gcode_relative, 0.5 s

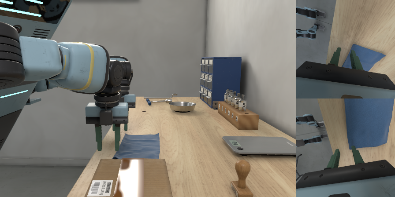R 491 -116 43, 0 10 -99, 100 6 0, 37. L 495 110 37, 1 -10 -99, 100 9 0, 31. Camera 617 -847 286, -2 99 -15, 100 2 1

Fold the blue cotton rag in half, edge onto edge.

T1 G91 G1 X8.1 Y-69.5 Z47.1 A-2.3 B-1.1 C18.7 S46.3
T2 G91 G1 X22.5 Y-7.1 Z15.9 A2.2 B0.9 C30.8 S34.0
